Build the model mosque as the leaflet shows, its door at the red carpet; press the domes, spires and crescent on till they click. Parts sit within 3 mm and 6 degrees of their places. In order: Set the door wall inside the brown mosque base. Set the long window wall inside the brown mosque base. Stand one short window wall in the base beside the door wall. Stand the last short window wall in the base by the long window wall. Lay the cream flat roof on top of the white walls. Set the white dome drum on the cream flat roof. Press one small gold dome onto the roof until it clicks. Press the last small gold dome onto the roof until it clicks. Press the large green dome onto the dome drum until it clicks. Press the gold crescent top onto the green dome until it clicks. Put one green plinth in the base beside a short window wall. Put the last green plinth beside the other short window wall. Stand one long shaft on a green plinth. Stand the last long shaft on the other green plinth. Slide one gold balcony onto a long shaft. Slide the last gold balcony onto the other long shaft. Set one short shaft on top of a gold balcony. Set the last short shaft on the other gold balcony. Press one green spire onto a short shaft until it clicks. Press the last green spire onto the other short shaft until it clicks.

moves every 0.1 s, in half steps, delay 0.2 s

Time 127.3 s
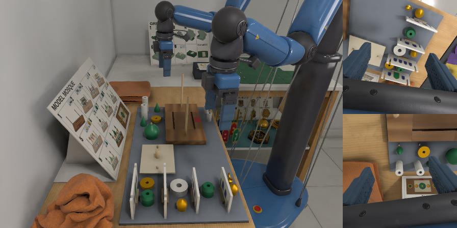C530 R494599494500600500521500402094e563550533 L531589386500600499520499402094e594554429

hold
B501505496
B505517486
B509532473
B513543464
L498508486 B515548461
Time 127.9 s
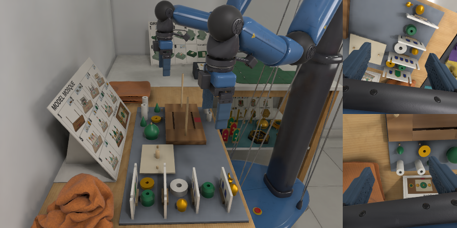C530 R493599493500600499515499401094e564550529 L523588384500600499514499401094e590554424

B514547462
B511538468
B507524479
hold
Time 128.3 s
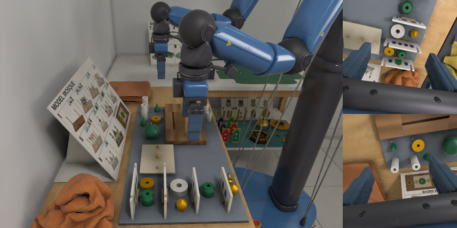C530 R489599485501600501505501400094e564550516 L508591373500600500504500400094e579554408

hold
hold
hold
hold
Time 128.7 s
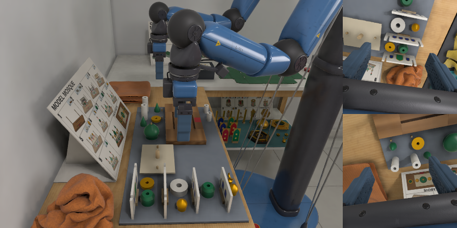C530 R490599489500600500504500400094e564550515 L508589377500600499503499400094e577554407

hold
hold
hold
hold
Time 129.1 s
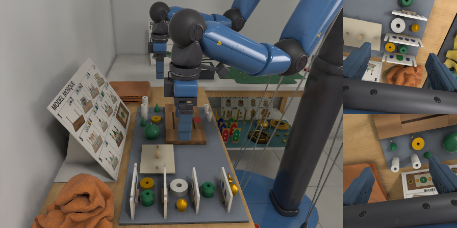C530 R489599486501600500504500400094e564550515 L507590374500600500503500400094e577554407

hold
R502502501 L502500501
R501512498e500514500 L501514498e500514500
R499528496e500530500 L499532496e500530500
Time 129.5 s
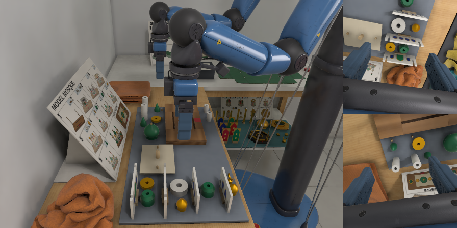C530 R490599488500600500504500400094e564550515 L508589376500600499503499400094e577554407

R499542497e500540500 L499544497e500540500
R498550499e500542500 L498548499e502542501
R501550503e500542500 L501548503e502542501
R501540503e500540500 L501540503e500540500
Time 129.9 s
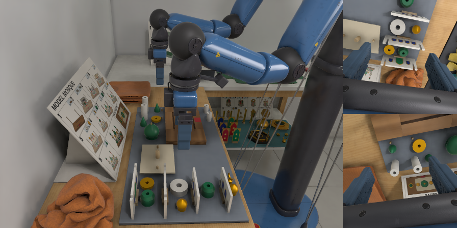C530 R489608487501600500504500400094e564558515 L507599375500600500503500400094e577562407

R502524501e498538499 L502524501e496538499
R500508500
hold
L500500500
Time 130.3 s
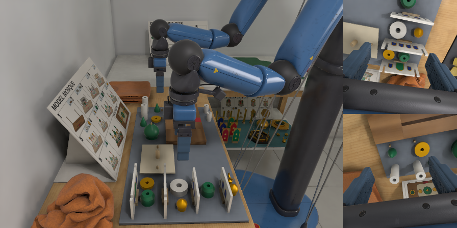C530 R490614487501600500504500400094e564565515 L508604375500600499503499400094e577570407

hold
hold
R492504512501498504460 L496502501500494500460
R481506525499494510460 L490506499499486502460
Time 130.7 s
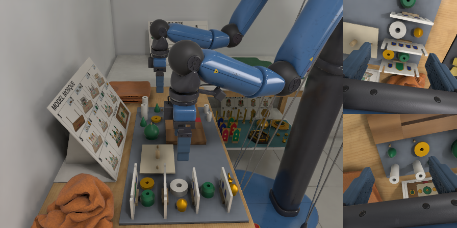C530 R489614488500600500504500400094e564565515 L507604375500600499504499400094e577569407

R467510542498492518460 L482512496499476502460
R456514557498488525500 L478514497499468502460
R450516566497486527460 L476516496499464504460
R450514566497486527500 L474516495499464504468
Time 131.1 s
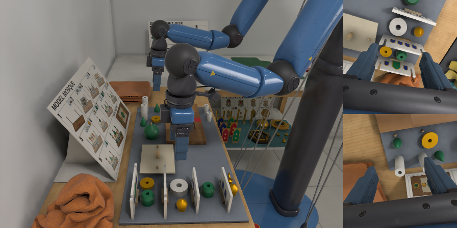C530 R483616496488599498510500401065e567567519 L504607374499600499520499402058e575568407

R457514557498488525500 L474516495499466504500
R463512547497492522500 L474516495499466504500
R475508532497494514500 L475516494499464504500
R487504519499496508500 L475516492499464504500
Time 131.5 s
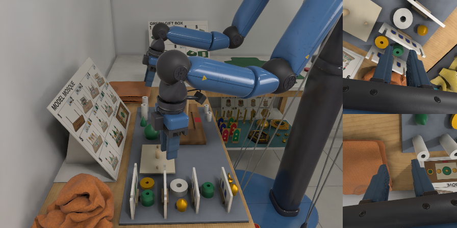C530 R472619510470595494520500402040e570569525 L497611373497600497549499413026e572567406

R495500509 L477516494497464503500
R499500502499500502500 L477516494497466503500
L477516494499466504500
L477514494499464502500
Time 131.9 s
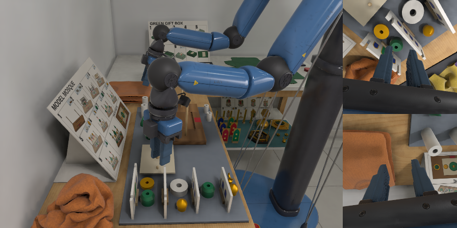C530 R471620511467594493521500402040e570569526 L492615371496600495571499429026e569565405

L477516494497464501500
L475516494497466503500
L477516494497466503500
L477514494496464501500
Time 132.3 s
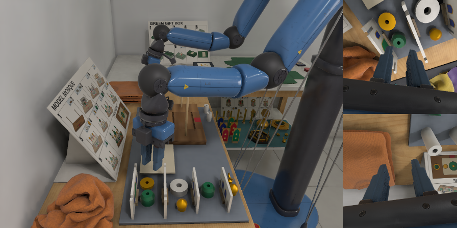C530 R471620511467594493521500402040e570569526 L487619370496600492587499451026e564562404

L476516496496464501500
L477516494497466503500
L477516494497466501500
L477514494497464501500
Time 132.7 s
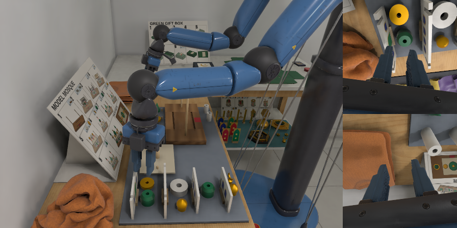C530 R471620511467594493521500402040e570569526 L482622369498599489596499474026e558558403

L479512495497468501500
L482512496497474501500
L488508498497480501500
L494504498498488499500
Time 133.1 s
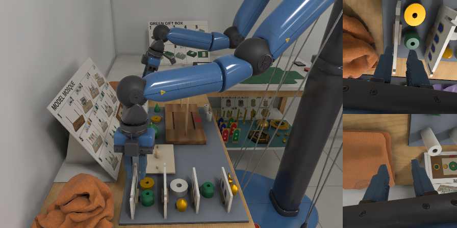C530 R471620511467594493521500402040e570569526 L477626368501599487600499500026e551551402

hold
L500500500
L500500500
hold
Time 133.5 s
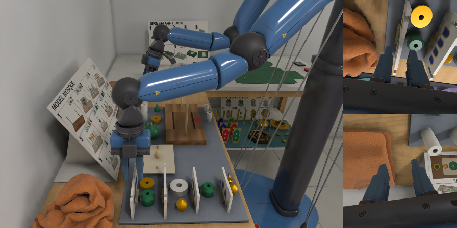C530 R471620511467594493521500402040e570569526 L477626368502599486600499503026e549549402

hold
hold
L501498498
R501498498
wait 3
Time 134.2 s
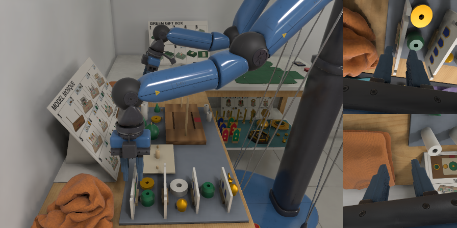C530 R471620511467594493521500402040e570569526 L476626367502599486600499503026e549549401

L500510500499498502500
L500520500
L502528501
L501530498
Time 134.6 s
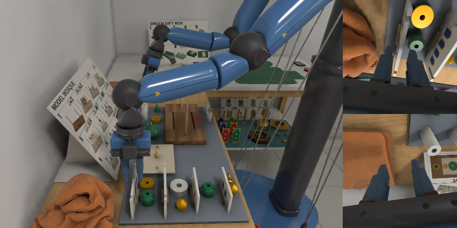C530 R471620511467594493521500402040e570569526 L476629367501599486600500504026e549549401

L501524498
R500500500 L500514500500500500474
L500506500
L500502500
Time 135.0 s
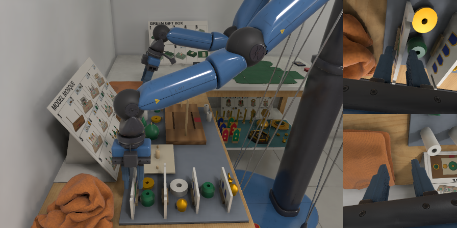C530 R471620511467594493521500402040e570569526 L476633367501599486600499504026e546546400

L500500500
hold
hold
hold
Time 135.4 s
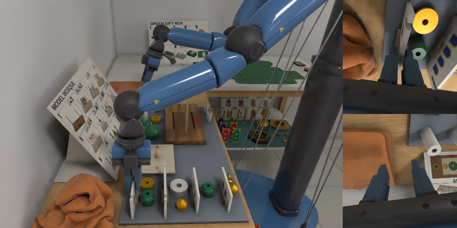C530 R471620511467594493521500402040e570569526 L477634367501599486600499504005e546545400

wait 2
L500478500
L499456504
L497440527501500503500
L497432552
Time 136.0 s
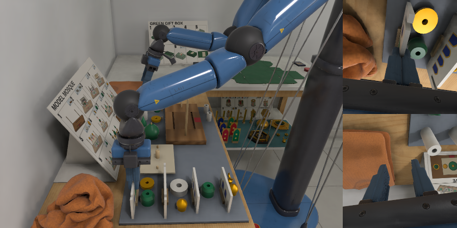C530 R471620511467594493521500402040e570569526 L476629367501599486600499504005e548548401

L495442578501500503500
L492458599501500503500
L491468607503500505500
L490468606503500505500
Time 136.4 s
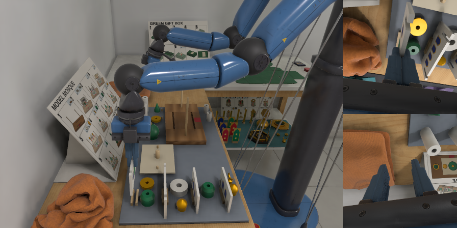C530 R471620511467594493521500402040e570569526 L475617383498599487600502504005e554556410

L491470607503500503500
L493470607503500503500
L496470606503500505500
L500470606503500505500
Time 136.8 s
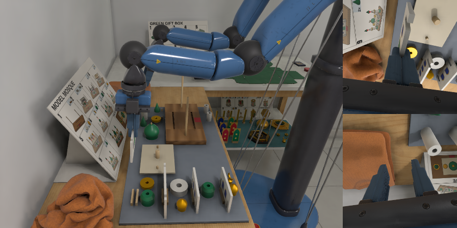C530 R471620511467594493521500402040e570569526 L473610407495599488600506504005e556558419

L515478604503500505500
L533490602503500505500
L551502593503502505500
L564510587503502505500
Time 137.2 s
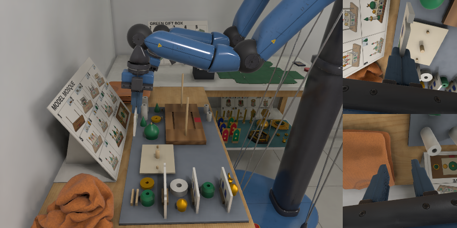C530 R471620511467594493521500402040e570569526 L475606427491599489599509504005e560562428

L576518576503500505500
L580522569503500505500
L585526562503500505500
L586530558503500505500
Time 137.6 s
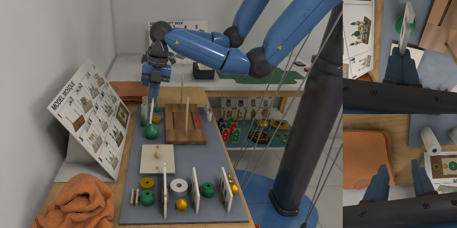C530 R471620511467594493521500402040e570569526 L492609448486599491599514503005e576569433

L586532557503500503500
L587532555503500503500
L588532553503500505500
L584532552
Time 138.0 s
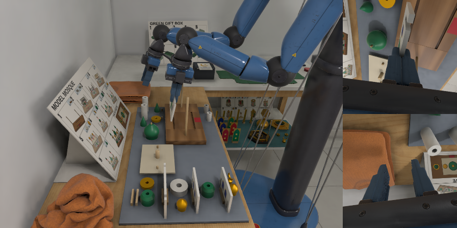C530 R471620511467594493521500402040e570569526 L511616460482598493598518504005e593575432

L568530542501500503500
L545530528
L523530514
L507528504
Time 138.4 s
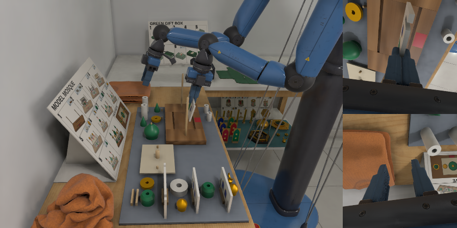C530 R471620511467594493521500402040e570569526 L526623470480598493598521504005e603577429

L500516500
hold
hold
hold
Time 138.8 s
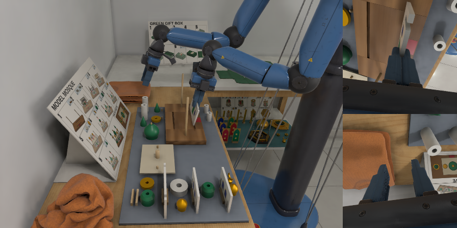C530 R471620511467594493521500402040e570569526 L527627470480598494598520504005e604577429

L501502498
L501506496
L502506494
L504504495
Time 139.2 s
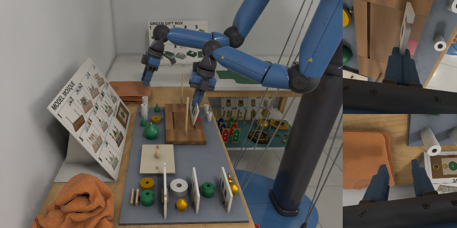C530 R471620511467594493521500402040e570569526 L527627470480598494598520504005e604577428

L504502493
L505502491
L507502492
L508502490
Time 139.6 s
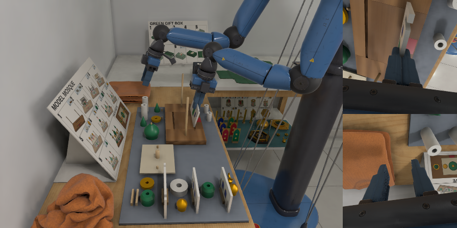C530 R471620511467594493521500402040e570569526 L528628468480598493598520504005e606577427

L499502489499500489500
L493500489499500478500
L491500490499500477500
L491502490499500478500
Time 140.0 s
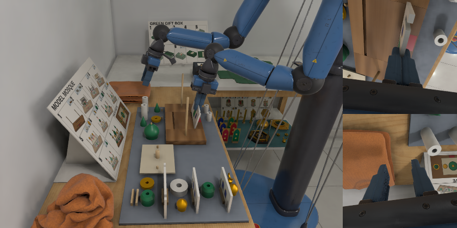C530 R471620511467594493521500402040e570569526 L528628466485599494599516503005e603577428

L491504495494500485500
L494506498490500492500
L498506499487500496500
L497506501487500496500
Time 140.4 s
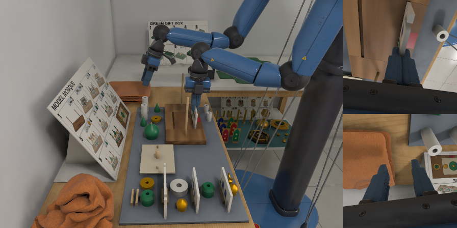C530 R471620511467594493521500402040e570569526 L526629466499600491600501503005e596576432

L497506501
L500504500
L500502500
hold
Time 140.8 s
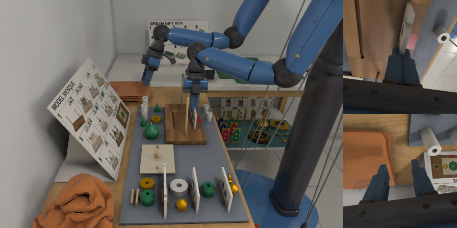C530 R471620511467594493521500402040e570569526 L525630467501599486600499503005e593575434

hold
L500500500499500502515
L500500500499500502514
hold
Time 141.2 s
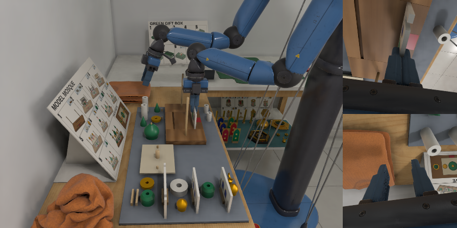C530 R471620511467594493521500402040e570569526 L525630467501599486600500503005e594575434

L500500500498500499500
hold
hold
L501496498
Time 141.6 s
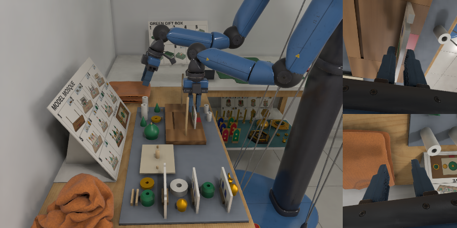C530 R471620511467594493521500402040e570569526 L525630467501599485600500503019e593575434

L501484485
L502470469
L501450448
L500436430500500500507
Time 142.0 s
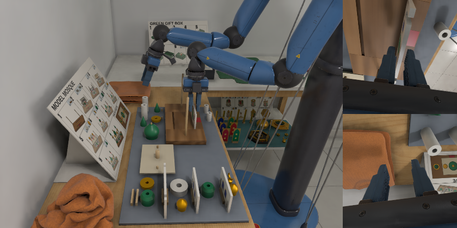C530 R471620511467594493521500402040e570569526 L526626462501599485600500503019e594575433

L503444417500500506500
L508462408500500513500
L510480400498500518500
L512494396497502522500
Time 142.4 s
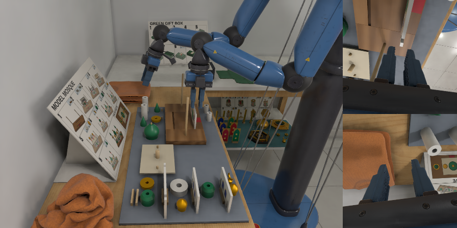C530 R471620511467594493521500402040e570569526 L526615446496599486600505503020e601577427

L510502394498502525500
L508502395498500525500
L502502395497500522500
L492504394499500516500
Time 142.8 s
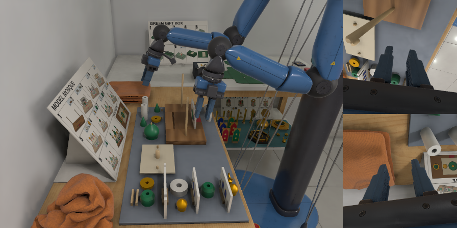C530 R471620511467594493521500402040e570569526 L528615420477596485597524502026e618577422

L478506396501500509500
L466508400503500503500
L454508406506500496500
L445508412506498487500
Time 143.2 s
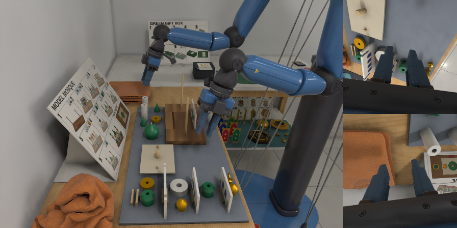C530 R471620511467594493521500402040e570569526 L524616400471595487596529503026e618577425

L436508419508500482500
L433508425510500478500
L432506426510500476500
L433506431510502476500
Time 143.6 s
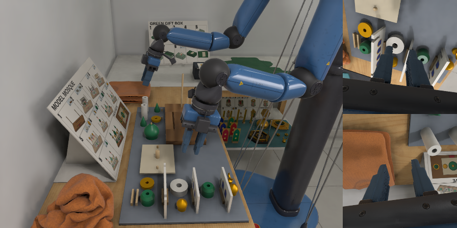C530 R471620511467594493521500402040e570569526 L509618380486599495599514505026e593575416

L445518444507502479500
L461530459504502487500
L480532478502500494500
L494526494501500498500
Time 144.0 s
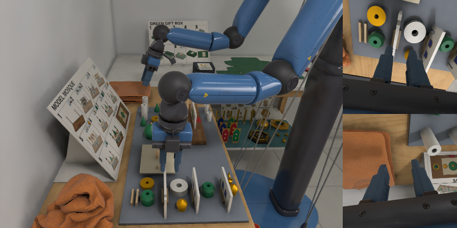C530 R471620511467594493521500402040e570569526 L498624369500600501600500504026e572566404

L501514503
L501504503
hold
L500500500
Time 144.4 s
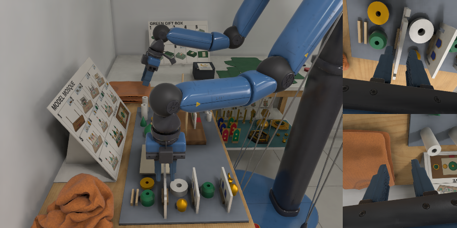C530 R471620511467594493521500402040e570569526 L498626369500600501600499504026e570565403

L500502500
L500510500
L500518500
L498524499
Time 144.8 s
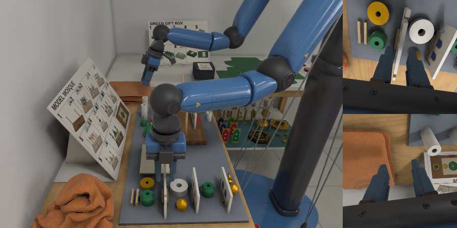C530 R471620511467594493521500402040e570569526 L498628369501600501600499504026e570565403

L498528499
L500522500
L500514500498500499474
L500508500
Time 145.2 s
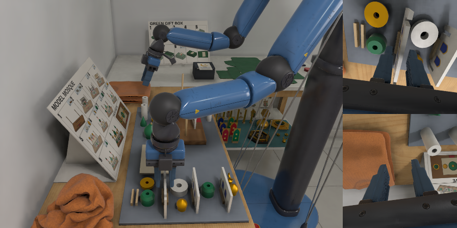C530 R471620511467594493521500402040e570569526 L497633369500600501600500504026e569564403

hold
L502500501
hold
hold
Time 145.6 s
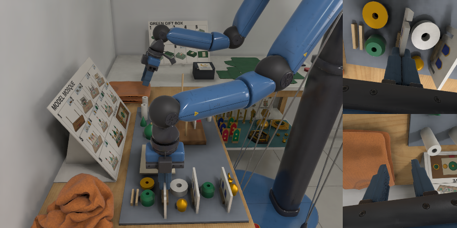C530 R471620511467594493521500402040e570569526 L497634369501600500600499504005e569564403

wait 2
L500480500
L501460503
L501442522501500503500
L504436546
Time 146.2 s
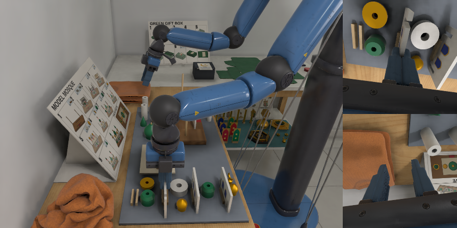C530 R471620511467594493521500402040e570569526 L497631369501600500600499504005e570565403

L507448572503502503500
L509464594503502505500
L510474602503500505500
L509476604503500505500
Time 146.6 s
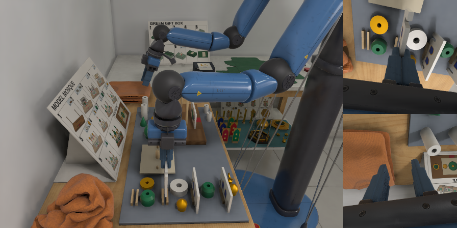C530 R471620511467594493521500402040e570569526 L499619381498600501600502503005e575569410

L511478605504500506500
L511482605504500506500
L511488605504500508500
L511494605504500508500
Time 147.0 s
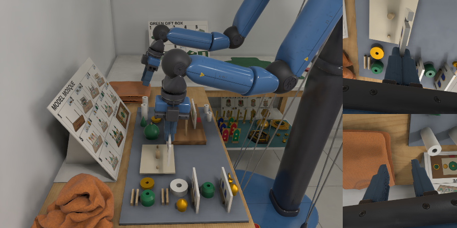C530 R471620511467594493521500402040e570569526 L501614407493600503600507503005e583573418

L511500605503500505500
L509506604503500505500
L507510604504500508500
L509514604504500508500
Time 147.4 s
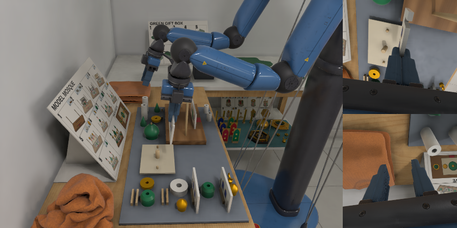C530 R471620511467594493521500402040e570569526 L503614430488599504599512503005e588574424

L510518602504500506500
L508522600504500506500
L509522598504500508500
L509524594
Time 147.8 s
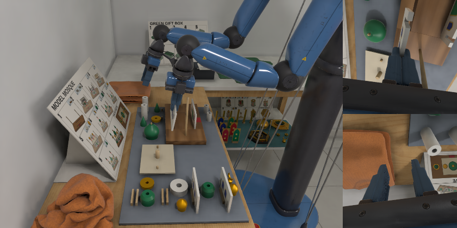C530 R471620511467594493521500402040e570569526 L505617450483598506599516504005e591575429

L507524572503500505500
L503526547
L501528522
L501524504
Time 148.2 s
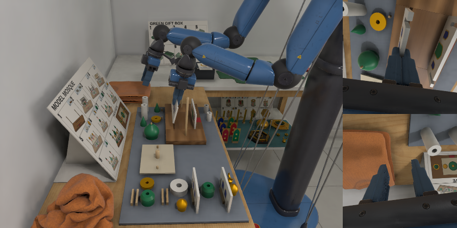C530 R471620511467594493521500402040e570569526 L507623469479598507598520504005e592575432

L502514501
hold
hold
hold
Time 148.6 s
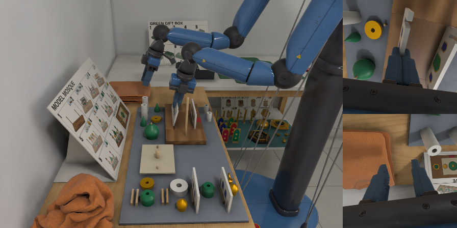C530 R471620511467594493521500402040e570569526 L507627469479598508598520504005e592575432

L501502498
L499506497
L501508498
L501506498
